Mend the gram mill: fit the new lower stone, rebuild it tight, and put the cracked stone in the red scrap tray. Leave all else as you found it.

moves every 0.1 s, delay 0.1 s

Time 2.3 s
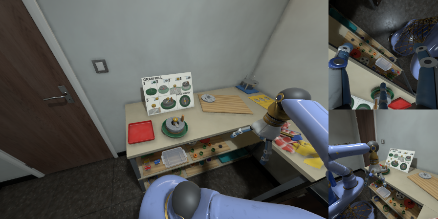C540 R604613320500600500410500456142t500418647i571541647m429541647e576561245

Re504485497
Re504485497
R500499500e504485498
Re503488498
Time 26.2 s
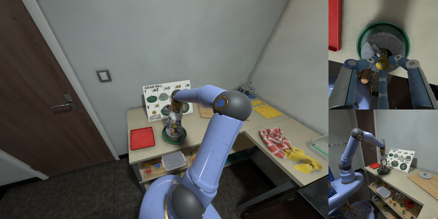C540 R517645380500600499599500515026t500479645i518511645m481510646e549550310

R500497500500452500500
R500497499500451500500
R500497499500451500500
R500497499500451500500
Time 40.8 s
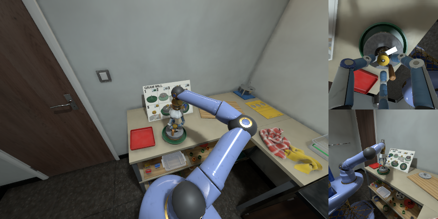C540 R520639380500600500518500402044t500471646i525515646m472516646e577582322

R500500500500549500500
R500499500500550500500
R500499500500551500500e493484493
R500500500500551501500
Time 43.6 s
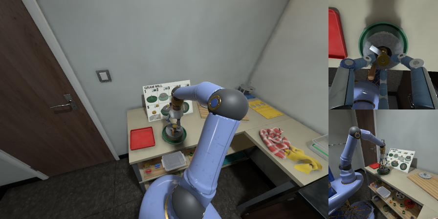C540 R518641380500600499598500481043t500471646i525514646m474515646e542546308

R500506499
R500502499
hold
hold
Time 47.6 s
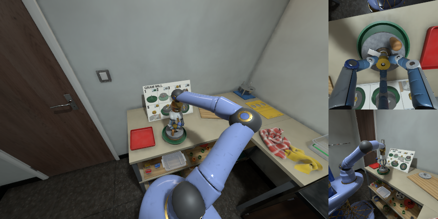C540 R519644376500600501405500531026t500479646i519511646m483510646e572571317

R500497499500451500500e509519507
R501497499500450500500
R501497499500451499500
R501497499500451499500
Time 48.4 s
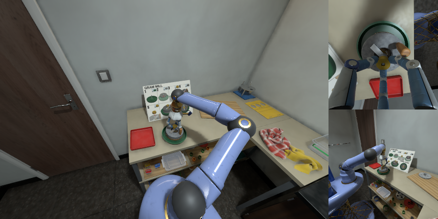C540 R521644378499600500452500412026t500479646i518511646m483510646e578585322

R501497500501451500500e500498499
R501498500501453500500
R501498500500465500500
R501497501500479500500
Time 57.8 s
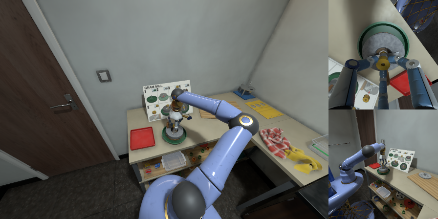C540 R521643377500600501413500450026t500479646i518510646m482510646e576579320

R500500500500451500500
R500500499500451499500e501505502
R500500499500452499500
R500500499500451500500e499497499
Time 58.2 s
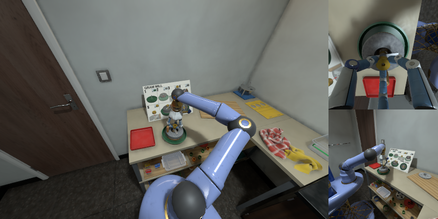C540 R521643379500600500479500402026t500479646i518510645m482509646e578585322

R500500500500453500500
R500500500500465500500
R500500500500479500500
R500500500501490500500
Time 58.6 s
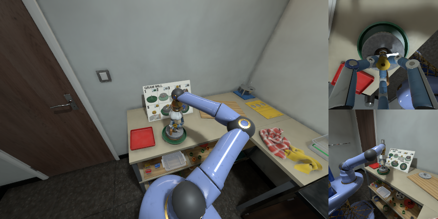C540 R520643380499600499534500406026t500479646i518510645m482509645e578586323

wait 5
R500501500m517492491
hold
hold
R500499500
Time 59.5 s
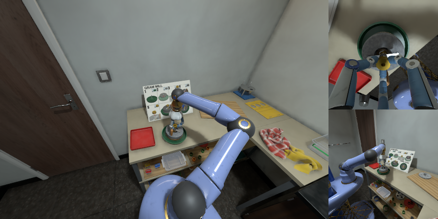C540 R520643380499600500542500409026t500479646i518510645m482510646e578587323

R501497500500501500500
R501494500500503500500
R500492500500505500500
R500491500500505499500
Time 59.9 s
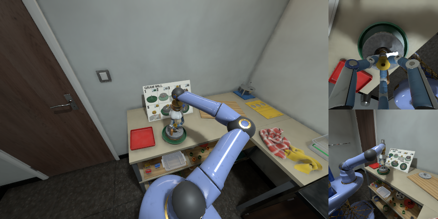C540 R520642380499600499539500408026t500479646i518510645m482511645e578586323

R500491500500505499500
R500491500501505500500
R500491500500505500500
R500492500500504500500t500514493m516490491
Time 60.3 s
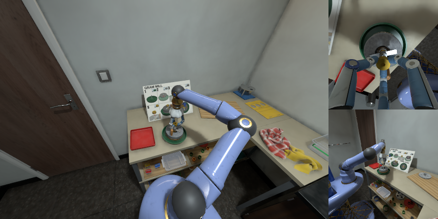C540 R520638380500600500531500405026t500479646i518509645m482511645e577584322

R499495500
R500497500500501500500
hold
hold
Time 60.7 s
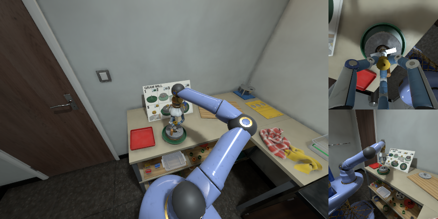C540 R520636380500600500528500404026t500479646i518510645m482511645e577582322

hold
R508500502500502500500t500513494m515489491
R518500504500504500500
R527500505500506500500
R533501506500508500500
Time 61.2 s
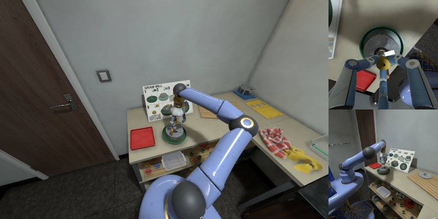C540 R524636381500600500525500403026t500479646i518510645m482510645e578582320

R539502508500509500500
R542503509500509500500
R543504509500510500500
R543506509500510499500
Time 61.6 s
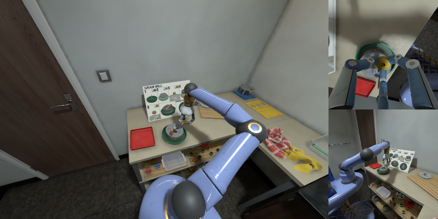C540 R540637384499600500513500401026t500479646i518510645m482510645e583584315

R543509509500510499500e510510492
R543511508501510499500
R542512508501510499500
R541511508500510500500
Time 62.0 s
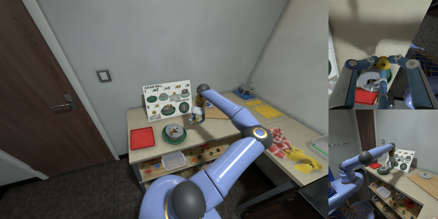C540 R557640387499600499499499400026t500479646i518510645m482510645e587587311

R541512508500510500500
R542513509500510499500i485492492
R539517509500510499500e500503501
R536521508501510499500e501504501
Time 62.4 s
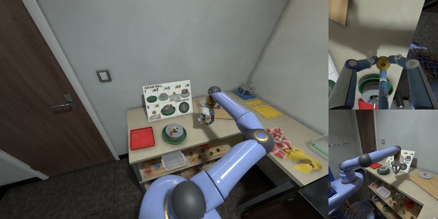C540 R576646390499600500484499401026t500479646i518510645m482510645e589591311

R525525505501509499500e503509501
R513529503501508499500e504512501
R505527502501507499500e502506501
R501521500500505499500e499499500
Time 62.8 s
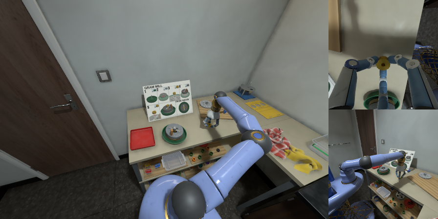C540 R589658393499600500469500405026t500479646i518510645m482510645e590595311

R499514499e499498500
R499508500
R500504500
R500504500
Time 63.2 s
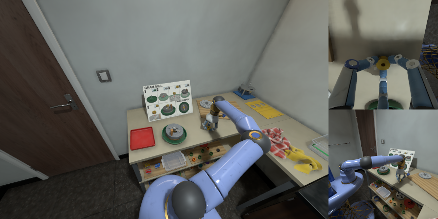C540 R590665393500600500465500406026t500479646i518510645m482510645e590595312

R500503500
R500503500
hold
hold
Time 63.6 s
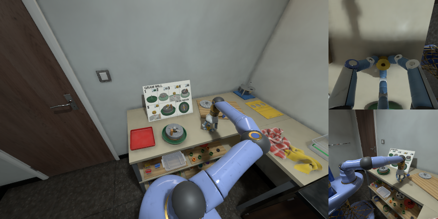C540 R590666393500600500465500406026t500479646i518510645m482510645e590596312

Rt500510496i488494495m512491494
Rt500503498i496498498m504497498
Rt500499500i501500500m499500500
Rt500499500i501500500m499501500
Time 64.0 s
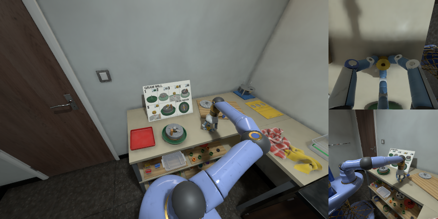C540 R590666393500600500465500406027t500478646i519510646m481510646e591596312

Rt500499500i501501500m499501500
Rt500498500i502501500m498501500
Rt500495500i504503500m495503500
Rt500493501i506504501m494504501
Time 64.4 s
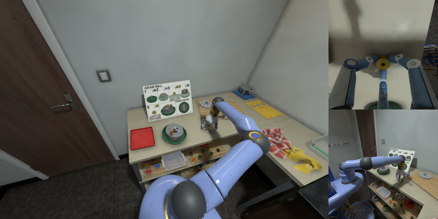C540 R590666393500600500465500406031t500476646i521511646m480511646e591596312

Rt500493501i506504501m494504501
Rt500494501i505504501m495503501
Ri504503501m496503501
Rm496502501
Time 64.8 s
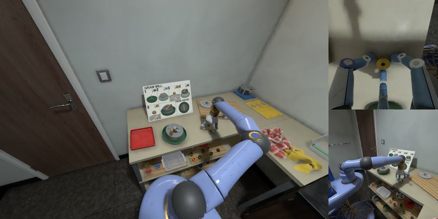C540 R590666393500600500465500406044t500469646i526515646m474515646e590596312

Rt500504499i495497499m504497499
Rt500511496i487492495m513492495
Rt500517494i480488491m520489491
R500499500t500498502i504502502m497502502
R500492500t500493503i509505504m491505504
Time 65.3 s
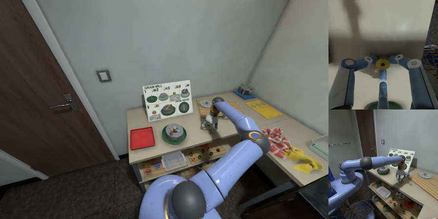C540 R590667393500600500465500406027t500477644i518510643m482510643e590596312

R500483500500501500500t500492503i510506504m490506504
R500475500t500497501i504503501m496503501
R499469499500501501500i501501500
R492466497500502500500m501499499
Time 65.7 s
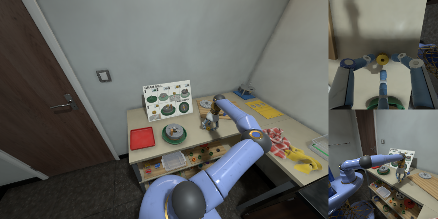C540 R590660393500600500464500407045t500469647i527515647m473515647e590593312

R483466496
R473473494500501500500i499499500
R466481493t500501499
R462485492499502501500
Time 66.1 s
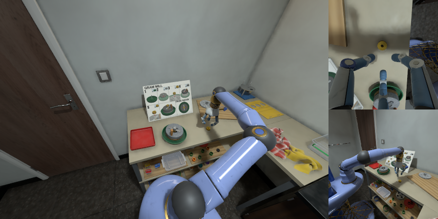C540 R583646391500600501462501408044t500470647i526515647m474515646e587585310

R461487492
R461488492500501501500
R461488492500502500500
R460489492
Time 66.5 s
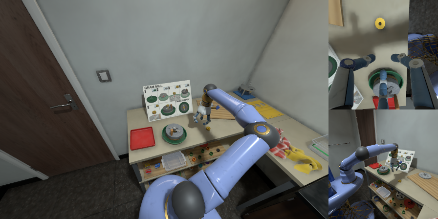C540 R568641388500600500460500408043t500471646i525514647m474514646e584579308

R460489492499501501500
R460491492500501501500
R459493492500502501500
R459496492
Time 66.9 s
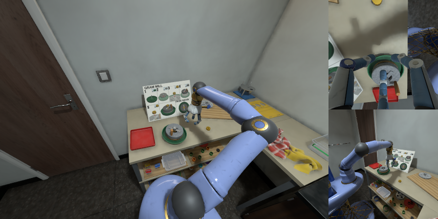C540 R551636384500600500458500409043t500471646i525514647m474514646e580573309

R459498492499501501500
R459500492499501500500
R461502492500502500500
R469510494
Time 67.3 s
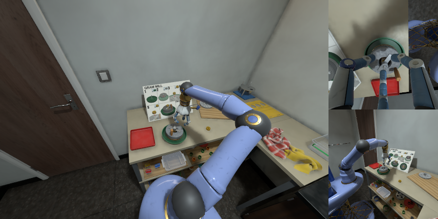C540 R531635380500600500456500410043t500471646i525514647m474514646e574569313

R479517496500501501500
R490520498
R497519499
R500517500
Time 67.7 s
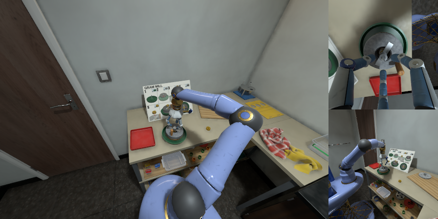C540 R521641378500600500454500411043t500471646i525514647m474514646e571569317

R500514500
R501511500
R501508500
R500505500
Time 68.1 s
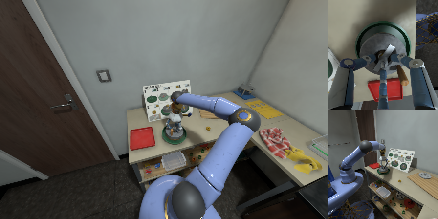C540 R521647378500600500454500411043t500471646i525514647m474514646e572572318

hold
hold
hold
R500500500t500505500i494497499m504498500
R500501500t500510500i489494499m509495500
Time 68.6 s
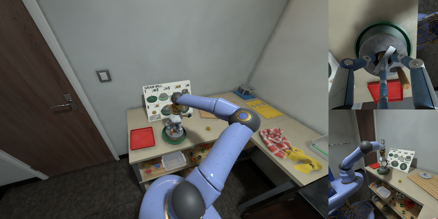C540 R521649378499600500454500411042t500471646i525514647m474514646e572572318

Rt500511500i489494499m510495500
Rt500511500i494496500m510494500
Rt500501499i497496498m503498498
Rt500510493i484489489m515490490
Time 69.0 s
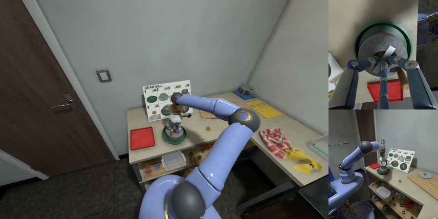C540 R521649378499600500454500411024t500481647i517512648m483512648e572572319

Rt500520486i472481478m526483479
Rt500525485i470480475m529480476
Ri476482480m525481479
hold
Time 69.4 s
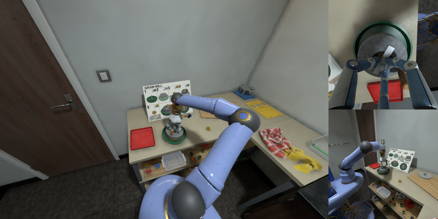C540 R521650378499600500454500411017t500482644i511510643m488511644e572572319

Rt500523486
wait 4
Rm524480480
hold
hold
R500498501
R500496501i477481481
R500494501
R500492501
R500490501t500524485m523479480
R500490501
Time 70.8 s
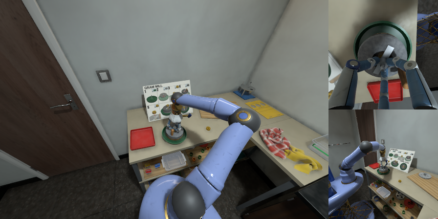C540 R521649378500600500454500411016t500482644i511509644m488511644e572572318

R500490501
R500487501
R500487501
R500490501
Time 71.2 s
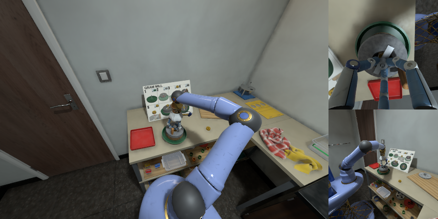C540 R521646378499600500454500411016t500482644i511509644m488510644e572571317

R500493501500501500500
R500494500
Ri477483481m522478480
R500496501
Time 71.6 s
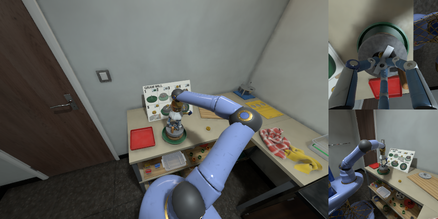C540 R521644378500600500454500411016t500482645i511508644m487510644e571570317

hold
hold
R500490500500502500500
R499483500500505500500
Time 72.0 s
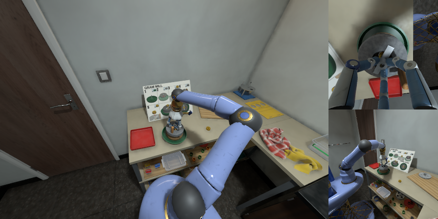C540 R521643378500600500453500411016t500482645i511509644m487510644e571570317

R500477501501507500500t500525484i478483482
R502473501500509500500
R507473506500511500500
R513477512500512500500
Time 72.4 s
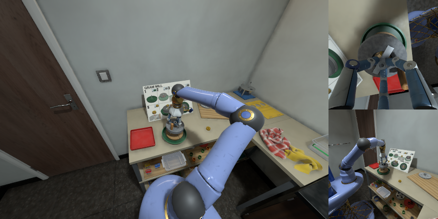C540 R521635378500600500445500417016t500481645i511508643m487509644e569566315

R519485518500512500500
R523493520500512500500t500526483i479483483
R524497522500513500500
R524498522500513500500
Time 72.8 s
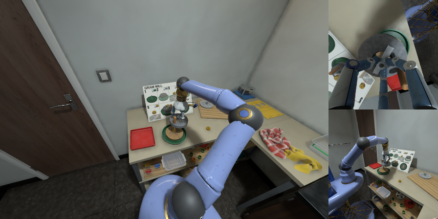C540 R529629385499600500430500428016t500481645i511508643m487509644e568566315

R523497522501512499500
R524497522501512499500
R524497522501512500500i480484484
R524498522501512500500
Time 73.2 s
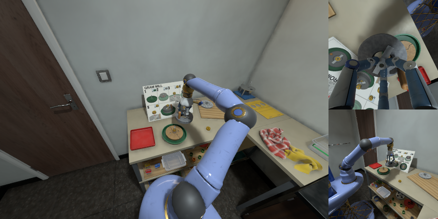C540 R539629395499600500418499443016t500481644i511508643m487509644e567569320

R524498522500512499500
R524500522500512499500
R523505521501512499500
R521510520501513499500
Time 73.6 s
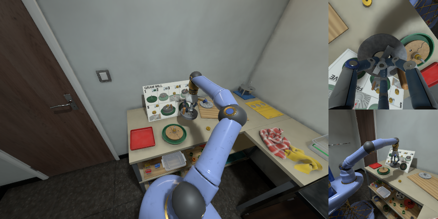C540 R548630403499600499410499457016t500481644i511508644m487509644e565574326

R517517516501513500500
R512524511501512500500
R507529505501512499500t499527482i481484484m522478480
R502529502501512499500
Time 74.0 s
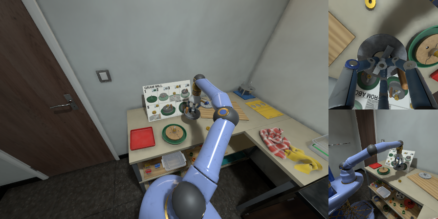C540 R557639411499600500403499477016t500481644i511508644m487509644e565581332

R500527500500511500500
R500523500500510500500t499526483i481484485
R500518499501508500500
R500513498501506500500
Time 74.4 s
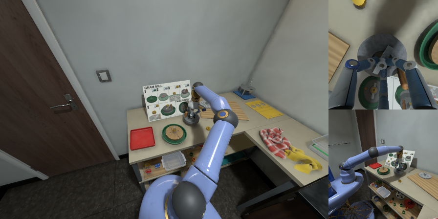C540 R557652411500600500400500494016t500482644i511508644m487509644e567586333

R500508498
R500504500500501500500
R500502500
R500501500t499527483i482484486
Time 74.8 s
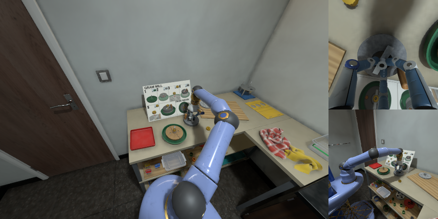C540 R557657411500600501400500499016t500481644i511508644m487509644e568587333

R499500499
R499500499
hold
hold
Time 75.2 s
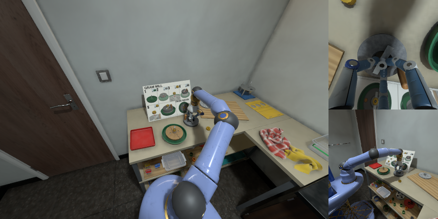C540 R557659411500600500400500499016t500482644i511508644m487509644e568588333

hold
R500498500
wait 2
R500501499t500514493i491491494m513489492
Rt500499500i499500500m501500500
Ri501500500m499500500
Rt500499500i502501500m499500500
R501501500t500499500i502501500m498500500
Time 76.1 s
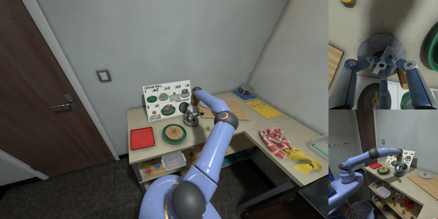C540 R557659411500600501400500499020t500479645i512509644m485510644e568588333

Rt500498500i503501500m498501500
Rt500497499i503501500m497501500
Rt500499499i503501500m497501500
Rt500501500i503501501
Rm497500501
